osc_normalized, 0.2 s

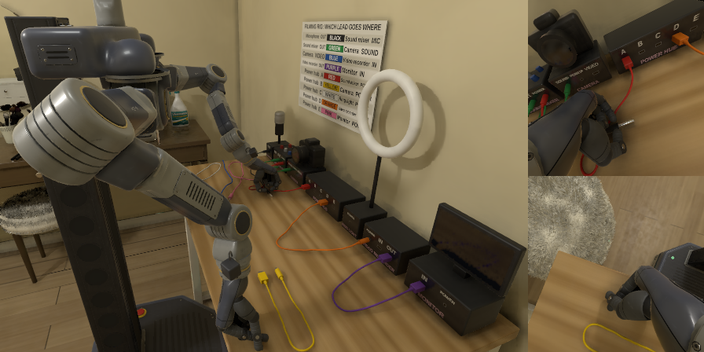R 252 -495 26, 61 -35 -71, -77 -3 -64, 0, tips 30 55 118, 19 39 120, 6 45 63, -10 43 56, -22 42 51. L 456 100 5, 1 -24 -97, -98 -18 3, 5, tips 18 -32 106, 18 -62 108, 6 -44 73, -10 -40 66, -21 -39 59. Base. Camera 131 -900 567, 27 87 -43, 96 -29 0

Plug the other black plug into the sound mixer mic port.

[0.000, 0.000, 0.000, 0.000, 0.000, 0.000, 1.00, 0.000, 0.000, 0.000, 0.000, 0.000, 0.000, 0.000, 0.000, 0.000, 0.000, 0.000, 0.000, 0.000, 0.000, 0.000, -0.005, 0.005, -0.034, 0.000, 0.000, 0.000, 0.85, 0.000, 0.000, 0.000, 0.000, 0.000, 0.000, 0.000, 0.000, 0.000, 0.000, 0.000, 0.000, 0.000, 0.000, 0.000, 0.000, 0.000, 0.000]
